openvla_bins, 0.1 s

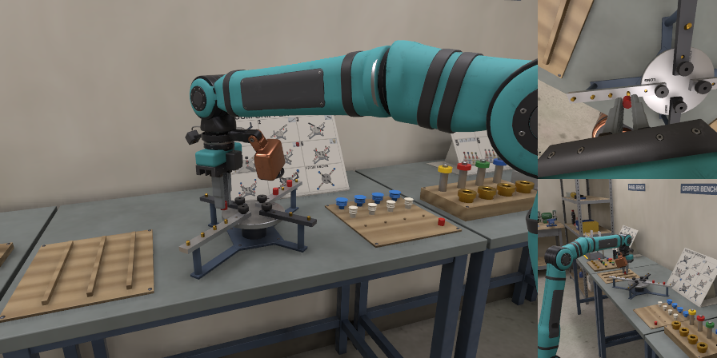R -100 48 795, 3 95 30, 43 -29 86, 15. Camera 412, -2 -95 -30

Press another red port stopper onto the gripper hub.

129 128 129 128 128 128 0
